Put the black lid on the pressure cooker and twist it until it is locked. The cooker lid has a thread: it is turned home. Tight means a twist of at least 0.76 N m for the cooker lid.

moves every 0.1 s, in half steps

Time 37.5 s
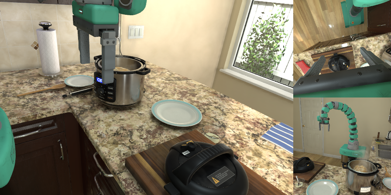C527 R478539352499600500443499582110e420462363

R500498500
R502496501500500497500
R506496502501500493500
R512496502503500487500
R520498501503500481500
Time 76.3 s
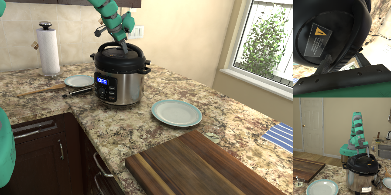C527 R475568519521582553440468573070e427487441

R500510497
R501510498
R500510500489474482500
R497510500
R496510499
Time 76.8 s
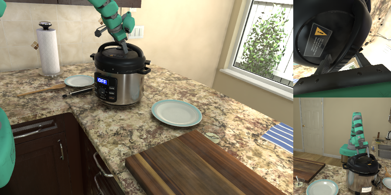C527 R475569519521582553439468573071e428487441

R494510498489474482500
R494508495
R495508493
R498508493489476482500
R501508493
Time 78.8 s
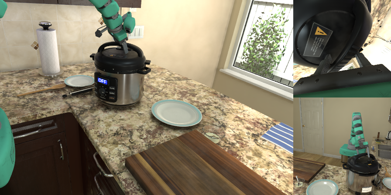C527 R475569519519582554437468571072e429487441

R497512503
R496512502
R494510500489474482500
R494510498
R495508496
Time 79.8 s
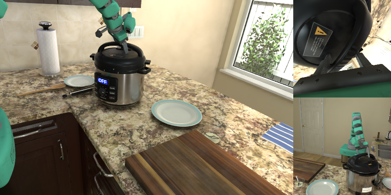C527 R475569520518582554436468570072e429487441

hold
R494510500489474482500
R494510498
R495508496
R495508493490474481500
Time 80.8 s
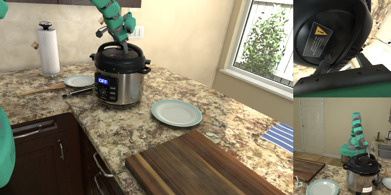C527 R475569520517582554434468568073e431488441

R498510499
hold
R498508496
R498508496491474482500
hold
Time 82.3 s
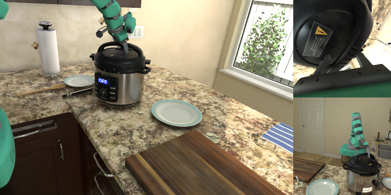C527 R475569520517583554434469568073e430488441

R494510500493472484500
R494510498
R495508496
R497508495
R500510494
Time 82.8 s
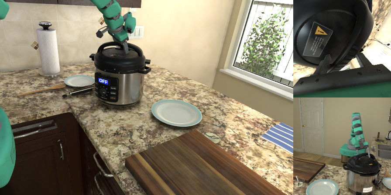C527 R475569520516583554432469567073e431488441

R501510498493476484500
R500510500
R499510502493474484500
R497510503
R496510502
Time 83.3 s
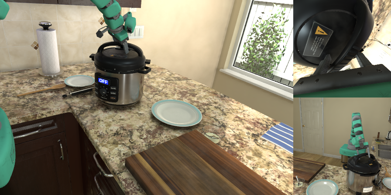C527 R475569520516583553432470567073e431488442

R493510499
R494508498
R495508493494472485500
R498508493
R500508494
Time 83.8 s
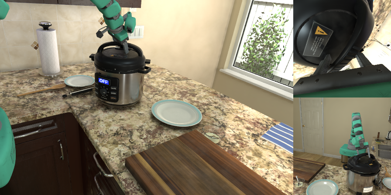C527 R475569520516583554431470566073e431488441

R501510496
R501510498
R502510501
R499510502494476485500
R500510500
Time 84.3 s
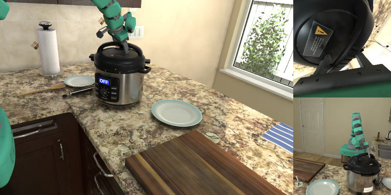C527 R475569520515583554430471565073e431488441

R500508497
hold
hold
R498510499
hold
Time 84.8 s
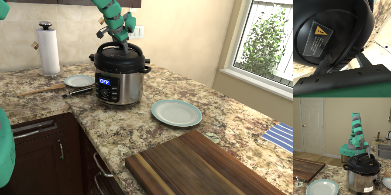C527 R474569520515583554429471564073e432488441

R498510499495478488500
hold
R500510500
R500510500495478488500
hold
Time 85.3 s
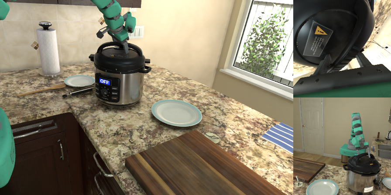C527 R474569520515583554428471563073e432488441

hold
R499510502496476489500
hold
hold
hold
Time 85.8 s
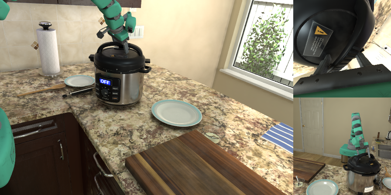C527 R474569520514583554427472562073e432489441

R500510500496478489500
hold
hold
R500510500496478489500
R500510500496476489500
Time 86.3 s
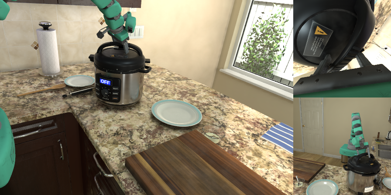C527 R474570520514583554427472562073e432489441

hold
R499510502
hold
hold
R497510500
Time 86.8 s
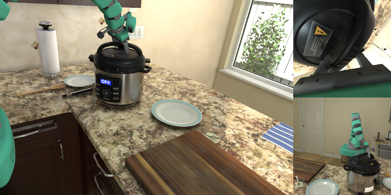C527 R474570520513583554426472561073e433489441

R496512502
R496512502496478489500
hold
hold
R496512502498478490500
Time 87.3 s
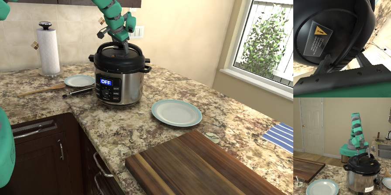C527 R474570520513583554425473561073e432489441

hold
hold
R496512502498478490500
hold
hold
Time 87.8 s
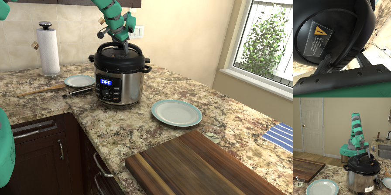C527 R474570520513583554425473560072e432489441

hold
hold
R497510500498478490500
hold
hold
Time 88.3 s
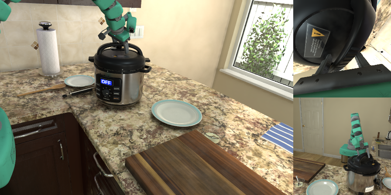C527 R474570521511583555421474555064e434490440

hold
R497504500498490493500
hold
hold
hold
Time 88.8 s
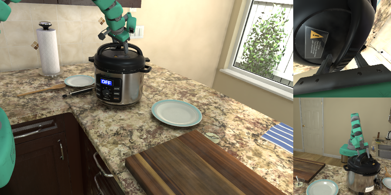C527 R474570521511583555421473556063e434490440

R497504500498488493500
hold
hold
hold
hold
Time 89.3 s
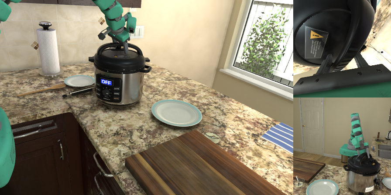C527 R474570521511583555421473556062e434490440

hold
hold
hold
R497504500498486493500
hold
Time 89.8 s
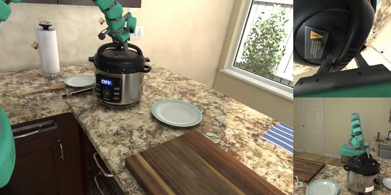C527 R474570521510583554421473556062e434490440

hold
R498504499498496496514
R500500497500504497510
R500500497500502497500
R505502494500500500500
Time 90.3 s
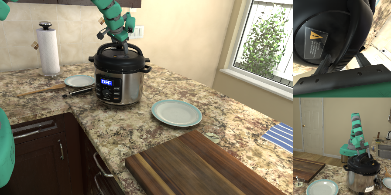C527 R473570520512583554423473558071e433489441

R503496497498506499500
R504490495497516497500
R504488495495526496500
R501490496494532495496
R502496494494534495500
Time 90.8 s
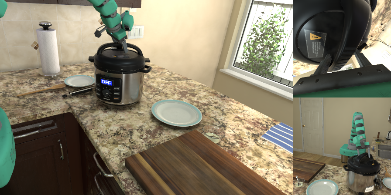C527 R474569520524584548434477572072e424487445

R501498493494536495491
R501498493494538495500
R500496494494536495495
R500494494495534496500
R500494494497530495500
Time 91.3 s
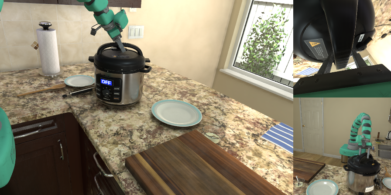C527 R475569518542585533461484591058e410489455

R498498493495524496500
R500498494497520497500
R500498497
hold
R498496499500500500500
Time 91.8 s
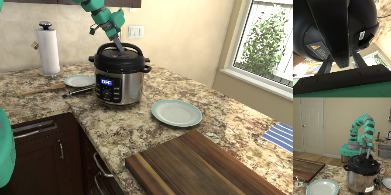C527 R475569517548584525475487596058e405492458

hold
R498496499500502500491
R500494500500508500500
R501494498500514500500
R503494497500510500500
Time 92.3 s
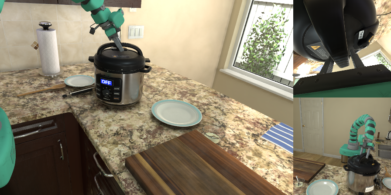C527 R475568517549584521480487597049e404493459

R501496498500504500500
hold
R498498499500500500460
R500498497500500500460
R498496499500500500490
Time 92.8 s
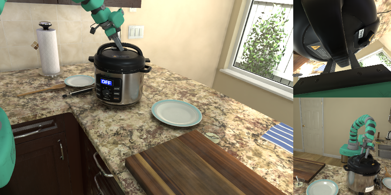C527 R476568517550584520482487598036e404493460

R498496499500500500490
R498498499500500500490
R500500500
R500502500
hold
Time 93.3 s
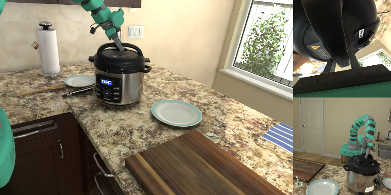C527 R476568517550584520482487598036e405494460

hold
R500502500500504500500
R500500500500508500500
R500500500501512498500
R500500500501516498500
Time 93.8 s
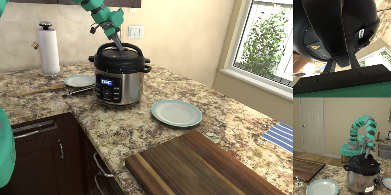C527 R476568516551584517488487598036e404495461

R500500500501518498500
R500500500503518500500
R500500500
hold
R500500500503502500500
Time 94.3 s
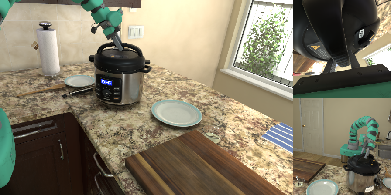C527 R476568516552584511499488599036e405497463

hold
hold
R500498500503506500500
R498498499503514500500
R498498499503522500500
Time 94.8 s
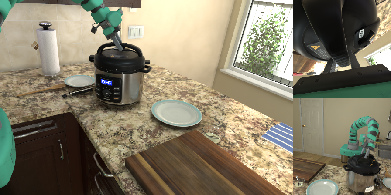C527 R476568516553584508503488599036e405498463

R500498497503526500500
R500498497504528498500
R500496497504528498500
R500496497504526498500
R500496500505524497500
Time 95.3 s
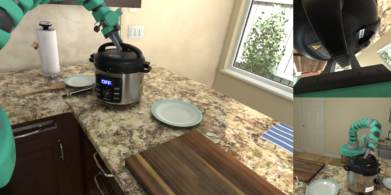C527 R476568515553585495526489596037e410502467

R500496500505522497500
R500496500505520497500
R500496500505518497500
R500494500505522497500
R500494500504520498500
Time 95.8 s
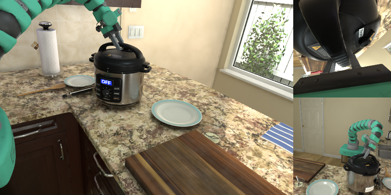C527 R476568515553584489537488592038e414505469

R500494500504518498500
hold
hold
R499494502503510500531
hold
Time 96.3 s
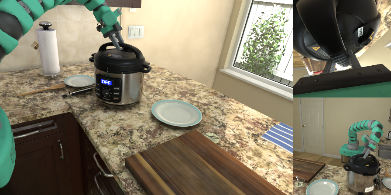C527 R476568515552584488541488591038e415506469

hold
hold
R498496499501506498500
hold
hold
